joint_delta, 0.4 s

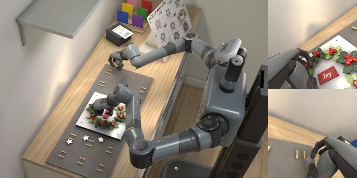R joints 42 62 -49 107 35 -85 85, 628 -294 40, 0 0 -100, 81 -59 0, 5, tips 17 30 107, 25 59 109, 6 44 68, -13 41 60. L joints 74 56 -80 115 49 -74 86, 587 69 60, -6 0 -100, -100 -5 6, 16, tips 17 -24 108, 26 -69 109, 6 -44 74, -13 -40 66. Torso joints 552. Base. Camera 241 1154 1486, 12 -67 -73, -96 -26 7

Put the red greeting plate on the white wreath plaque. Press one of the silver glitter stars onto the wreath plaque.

R571451453486568658239495t501504499i500497498m500500498r500500500 L478615512438565667279500t500500500i500500500m500500501r500500501 T502 B500500500
